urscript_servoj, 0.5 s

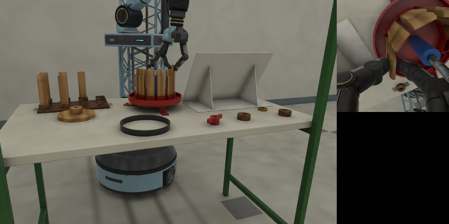R joints -82 45 -40 106 34 45 100, 458 490 941, 2 -7 -100, 25 -96 8, 3, tips 0 -15 175, 30 103 174, 0 11 178, -30 100 175. Torso joints 555. Base. Camera 1555 971 1063, -87 -40 -28, -42 91 2
servoj([-1.4336, 0.7810, -0.6978, 1.8576, 0.5995, 0.7800, 1.7389])
rq_move(249)
set_thumb([0.000, -0.015, 0.175])
set_index([0.030, 0.103, 0.174])
set_middle([0.000, 0.011, 0.178])
set_ring([-0.030, 0.100, 0.175])
set_torso([0.555])
set_base([0.000, 0.000, 0.0000])

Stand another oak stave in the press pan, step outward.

servoj([-1.4178, 0.8035, -0.6762, 1.8603, 0.6180, 0.7518, 1.7262])
rq_move(255)
set_thumb([0.000, -0.006, 0.171])
set_index([0.030, 0.108, 0.170])
set_middle([0.000, -0.005, 0.170])
set_base([0.000, 0.000, 0.0001])
